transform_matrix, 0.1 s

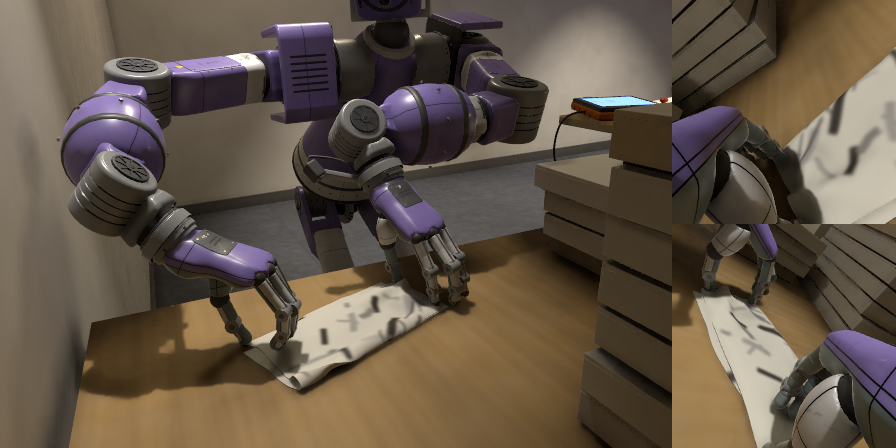R 567 -382 20, 9 17 -98, 47 86 19, 31, tips 15 24 124, 21 70 125, 4 70 125, -13 70 121. L 526 -169 15, 0 6 -100, -96 -28 -2, 66, tips 15 -23 124, 21 -95 126, 4 -113 124, -13 -113 119. Camera 1078 -459 331, -89 30 -34, 34 94 -6
right matrix: -0.878 0.469 0.090 0.567 0.478 0.862 0.167 -0.382 0.001 0.189 -0.982 0.020; gripper: 0.031; thumb: 0.015 0.024 0.124; index: 0.021 0.070 0.125; middle: 0.004 0.070 0.125; ring: -0.013 0.070 0.121
left matrix: 0.285 -0.958 0.002 0.526 -0.957 -0.285 0.061 -0.169 -0.058 -0.020 -0.998 0.015; gripper: 0.066; thumb: 0.015 -0.023 0.124; index: 0.021 -0.095 0.126; middle: 0.004 -0.113 0.124; ring: -0.013 -0.113 0.119

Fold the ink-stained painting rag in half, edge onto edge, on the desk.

right matrix: -0.878 0.469 0.090 0.568 0.478 0.862 0.167 -0.382 0.001 0.190 -0.982 0.018; gripper: 0.034; thumb: 0.014 0.021 0.125; index: 0.021 0.071 0.125
left matrix: 0.284 -0.959 -0.002 0.526 -0.957 -0.284 0.061 -0.168 -0.059 -0.015 -0.998 0.012; gripper: 0.070; thumb: 0.015 -0.020 0.124; index: 0.021 -0.094 0.126; ring: -0.013 -0.112 0.119
